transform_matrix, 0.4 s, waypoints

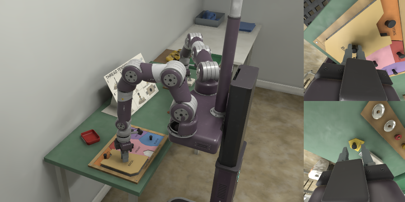R 336 -635 52, 0 1 -100, 75 -66 -1, 42. L 333 230 52, 0 0 -100, 71 -70 0, 17. Base. Camera -264 1251 1122, 35 -78 -53, -91 -41 1
right matrix: 0.658 0.753 0.000 0.336 0.753 -0.658 0.008 -0.635 0.006 -0.005 -1.000 0.052; gripper: 0.042
left matrix: 0.702 0.713 0.002 0.333 0.713 -0.702 -0.002 0.230 0.000 0.003 -1.000 0.052; gripper: 0.017
base: 0.000 0.000 0.000

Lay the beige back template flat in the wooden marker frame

right matrix: 0.659 0.752 0.001 0.336 0.752 -0.659 0.002 -0.635 0.002 0.000 -1.000 0.048
left matrix: 0.707 0.707 0.000 0.333 0.707 -0.707 -0.005 0.230 -0.004 0.004 -1.000 0.046; gripper: 0.001
